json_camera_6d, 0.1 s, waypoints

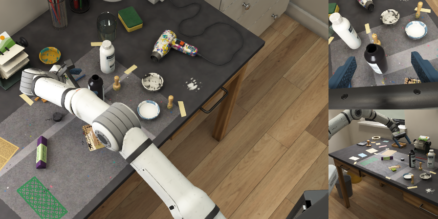R -255 -87 1771, 55 -3 83, 57 74 -35, 90. Camera 2415, 6 -53 -84
{"arm": {"position": [-0.255, -0.087, 1.771], "rotation": [0.607, -0.666, -0.433, 0.569, 0.745, -0.349], "gripper": 0.090}}

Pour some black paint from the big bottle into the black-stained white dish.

{"arm": {"position": [-0.267, -0.086, 1.799], "rotation": [0.472, -0.711, -0.521, 0.647, 0.681, -0.344], "gripper": 0.090}}
